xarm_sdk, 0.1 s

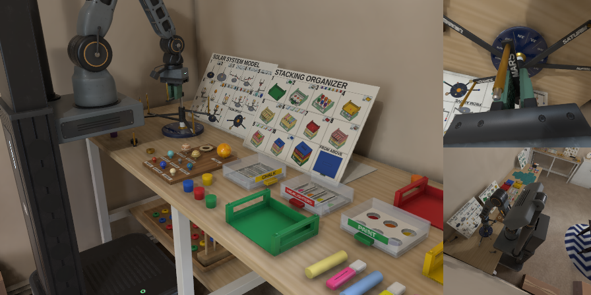R 362 4 919, 0 0 -100, -47 88 0, 12. Base. Camera -354 -1303 1285, 54 76 -37, 81 -58 -2
arm.set_servo_cartesian([362.2, 3.9, 918.6, 180.0, 0.0, -151.7])
arm.set_gripper_position(106)
base.move(0.0, 0.0, 0.0)

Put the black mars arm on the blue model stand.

arm.set_servo_cartesian([362.2, 3.9, 908.5, 180.0, 0.0, -151.7])
arm.set_gripper_position(3)
base.move(0.1, 0.0, 0.0)
